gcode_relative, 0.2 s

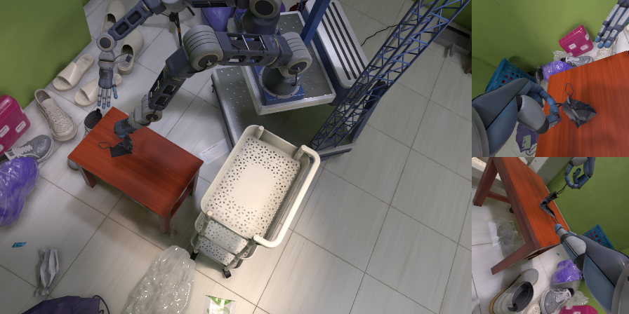R 828 -96 374, 4 13 -99, 31 94 13, 24, tips 47 87 62, 22 120 82, 4 127 88, -14 121 82. L 801 154 465, 0 0 -100, -100 6 0, 0, tips 15 -31 90, 16 -42 92, 5 -38 54, -8 -36 48. Camera 794 878 1842, -25 -35 -90, -95 28 16

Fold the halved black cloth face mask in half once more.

T1 G91 G1 X0.0 Y0.0 Z0.0 A0.0 B0.0 C0.0 S24.2
T2 G91 G1 X-19.0 Y1.7 Z-0.6
